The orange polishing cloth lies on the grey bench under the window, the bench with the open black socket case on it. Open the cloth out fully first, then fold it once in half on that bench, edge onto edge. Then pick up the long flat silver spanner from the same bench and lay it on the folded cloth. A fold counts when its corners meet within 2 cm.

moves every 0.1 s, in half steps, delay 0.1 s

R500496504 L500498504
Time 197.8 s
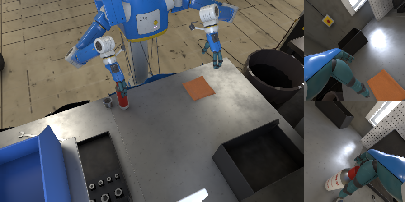C555 R459704421500600501541500409096t515488623i521606624m504606625e390704476 L572685450500600500459500591096t515512623i521394624m504394625e609671534

hold
R500496502 L500496502
R500488502e502492498 L500488502e500492498
R500474502e502476500 L500474502e500478500
R500458504e500460500 L502458504e500462500
R500446504e502452496 L500446504e500452498
R500444504e504452494 L500444504e498452498
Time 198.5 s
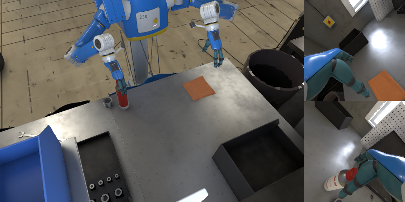C555 R459699421500600501541501409096t515488623i521606624m504606625e390699476 L572681450500600500459500591096t515512623i521394624m504394625e609667533

R500448502e504454496 L500448504e498454498
R502452502e502456498 L500454502e500458498
R502452502e502456498 L500454502e500458498
R500452502e502456498 L502454504e500458500
R500458504e500460500 L502456504e500460500
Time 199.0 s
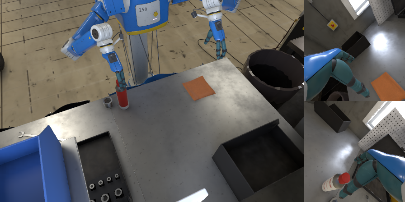C555 R459686421500600501541501409096t515488623i521606624m504606625e390687476 L572668450500600500459500591096t515512623i521394624m504394625e609654533

R500468504e498466504 L500468504e500466502
Re502480504 L500484502e502480502
hold
hold
L500496502
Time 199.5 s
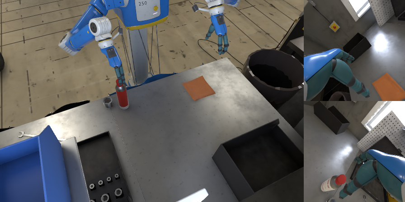C555 R459680421500600501541501409096t515488623i521606624m504606625e390680477 L572662450500600500459500591096t515512623i521394624m504394625e609647534

hold
hold
Ri499500500m500493500
Ri497500500m500467494
Ri495500500m501444473
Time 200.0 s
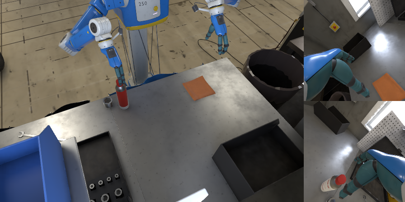C555 R459680421500600501541501409096t515488623i521606624m504605625e390680477 L572662450500600500459500591096t515512623i521394624m504394625e609647534

Ri495500500m502448456
Rm502470459
Rm501490476
hold
Rm500499494
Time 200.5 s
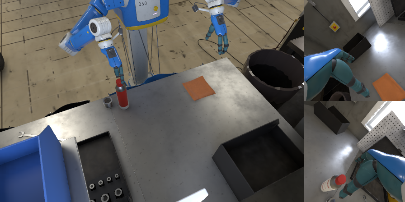C555 R459680421500600501541501409072t515488623i515605624m506544580e390680477 L572662450500600500459500591096t515512623i521394624m504394625e609647534

hold
hold
hold
hold
Li499500500m500504500
Li498500500m500524497
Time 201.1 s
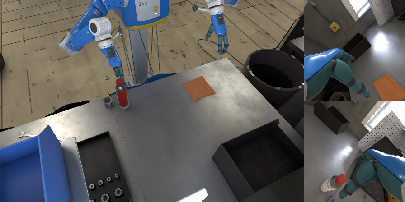C555 R459680421500600501541501409072t515488623i515605624m506543574e390680476 L572662450500600500459500591096t515512623i521394624m504394625e609647534

Li496500500m501551480
Li495500500m502556456
Lm502537456
Lm501514471
hold
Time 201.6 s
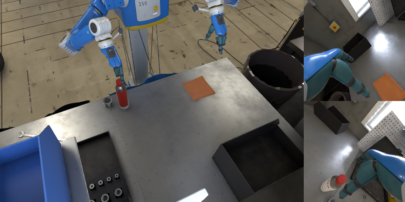C555 R459680421500600501541501409072t515488623i515605624m506543574e390680476 L572662450500600500459500591072t515512623i516396624m506455583e609647534

Lm500501494
hold
hold
hold
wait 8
R529496510500490500500t500507502i500488502 L512510507500508500500t500494501i500508501
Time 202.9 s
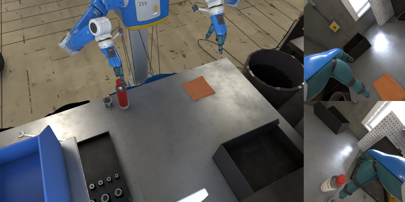C555 R459680421500600501541501409072t515488623i515605624m506543574e390680476 L572662450500600500459500591071t515512623i515396624m506456574e609647534

R561496516500480500500t500512502i500483502 L523524511500516500500t500488501i500513501
R589496521498470500500t500511501i500484501 L535536514500522500500t500487501
R606496524498464500500t500511500i500489500 L543542515498528500500t500487500
R612498527500462500500t500509500i500489500 L545546515498530500500t500488500i500507499
R612500527500462500500t500510500i500488500 L543546515500530502500t500487500i500511500
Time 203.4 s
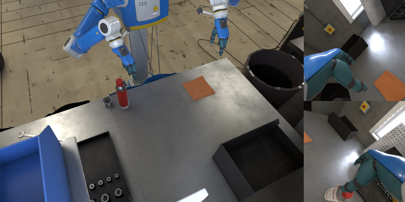C555 R475680424500600500558500419050t515500625i515587625m506543574e398680470 L578669452500600500473500596050t515499624i516410626m506456574e613652542

R608508526500462498500t500511500i500489500 L541544516500528502500t500487500i500511500
R604518526500464498500t500509500i500495500 L541544516500528500500t500489500i500511500
R602530524500464498500t500509500i500497500 L539544516500530500500t500492499i500508499m500500499
R598540524500464500500t500500499i500496499 L539546516500530500500t500499500i500504500m500500501
R595548522500466500500t500511498i501484497m500500498 L539546514500530500500t500502500m500500501
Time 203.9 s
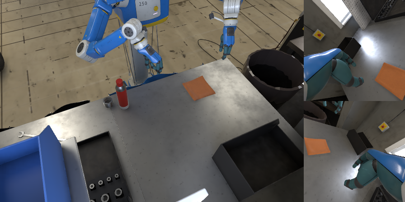C555 R503684431500600500582501442030t515514625i515575626m506543574e417682462 L590681455500600500500500600026t515482624i516425625m506456574e617658554

R594550522500466498500t500504500i499500500m500500501 L541544514500528500500t501490499i501513498m500500499
R592552523500466498500t501512499i501492499m500500499 L539544514500528500500t500499500i500501500m500500499
R591554521498466498500t500499500i499508501m500500501 L539546516500530500500t500491499i500508499
R591552521498468498500t500498500 L539544514498530500500t499504501i499493501m500500501
R591552521500468498500 L539544514498530500500
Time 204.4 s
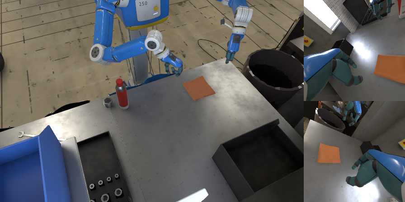C555 R528699437499600500596501471016t516524624i516567625m506543573e434686461 L600694459500600500527500596019t516477624i516431625m506456573e617663562

R591552521500468498500 L537544514500528500500
R589552521500468498500 L537546514500528498500
R592554523500466498500 L537546514500530498500
R591554521498466498500 L537544514500530500500
R591552521498466498500 L539542514500530500500
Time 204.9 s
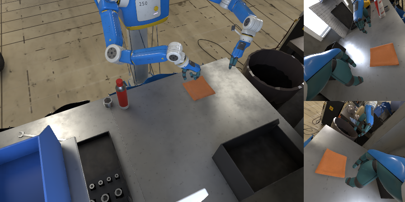C555 R553713442499600500600501501024t515520624i515574625m506543574e454687463 L611707462500600500551501586024t515480625i515426625m506456574e616668562

R591552521500468500500 L539544514500530498500
R587554521500468500500 L537544514500528498500
R581554519500472498500 L533540514500528498500
R561548516500478498500 L527532512500524498500
R539538512498486498500 L519522509500516500500
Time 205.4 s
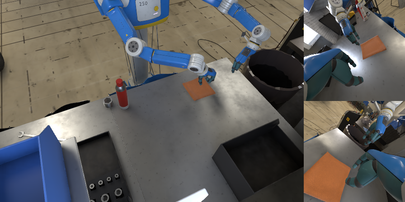C555 R577728447499600500595501530024t515520624i515574625m506543574e480680470 L622719465500600499572501570024t515480625i515426625m506456574e614672557

R527532508498490498500 L514516505502512500500
R520526507500492498500 L510516505502512498500
R510516507e579428549 L510514505500510498500
R500506508498498500500e548452533
L500498504500502500500
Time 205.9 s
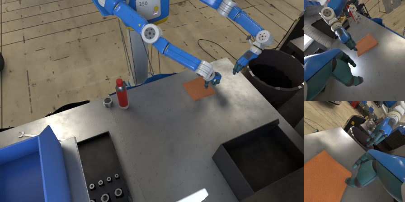C555 R586737449500600501592499539024t515520624i515574625m506543574e500667482 L626725467500600500580501560024t515480625i515426625m506456574e612673551

hold
R490494503
hold
hold
hold
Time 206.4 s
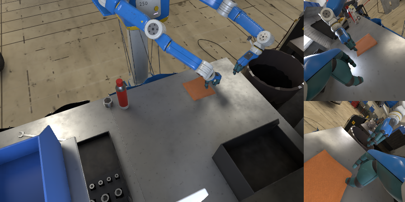C555 R586738449500600500592500539024t515520624i515574625m506543574e502664483 L627726467499600500581501559024t515480625i515426625m506456574e612673551

hold
hold
L496494502
hold
L496494502
Re496508496
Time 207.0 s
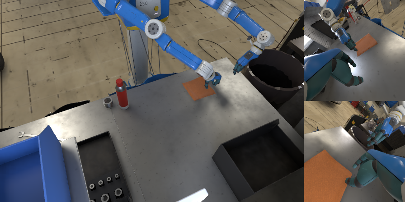C555 R586738449500600500592500539024t515520624i515574625m506543574e503664484 L627725467499600500581501559024t515480625i515426625m506456574e612673551

hold
L496496502
Re504496504
R490494503e513486509 L494496500 B500501500
R488494501e515482511 L492496498 B500503500
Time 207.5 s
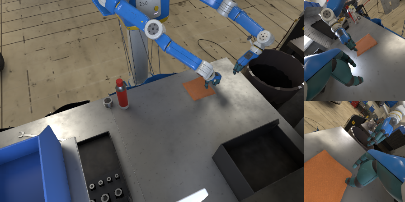C555 R586738449500600500592500539024t515520624i515574625m506543574e502664483 L627725467499600500581501559024t515480625i515426625m506456574e612673551

R488496503 L492496500 B500504500
L494496500
hold
hold
R488494501
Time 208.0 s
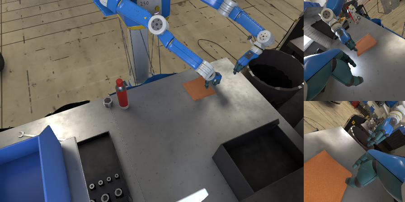C555 R587738449500600499592500539024t515520624i515574625m506543574e506661486 L627725467499600500581501559024t515480625i515426625m506456574e613673552

hold
L496496502
hold
hold
hold
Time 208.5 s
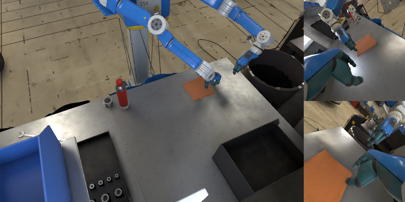C555 R586738449500600500592500539024t515520624i515574625m506543574e506661486 L627725467499600500581501559024t515480625i515426625m506456574e613673552

R492494500
R490492493502500498500
R485490485502500496500
R479490477502500496500e464528466
R472486472502500496500e451536459
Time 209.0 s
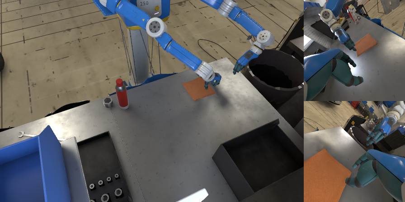C555 R585737447501600500592499539024t515520624i515574625m506543574e504663483 L627725467499600500581501559024t515480625i515426625m506456574e613673552

R460490470502500496500e441548453
R452490471e437544460
R444492475502500498500e436542464
R439494480
R435498486500500502500 L496496502
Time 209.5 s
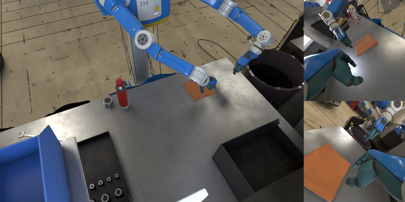C555 R576736439503600502592496539024t515520624i515574625m506543574e488674472 L627725467499600500581501559024t515480625i515426625m506456574e613673552

R435500490498500502500
R440502496498498502500
R448502501498498504500
R460502502
R474500504
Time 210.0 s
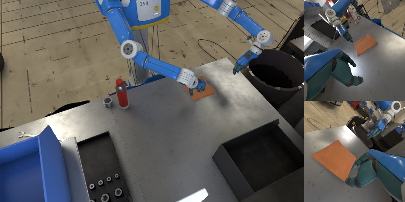C555 R561737436501600500592499539024t515520624i515574625m506543574e470684467 L627725467499600500581501559024t515480625i515426625m506456574e613673552

R486498503
hold
hold
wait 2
R496496502
R494494502
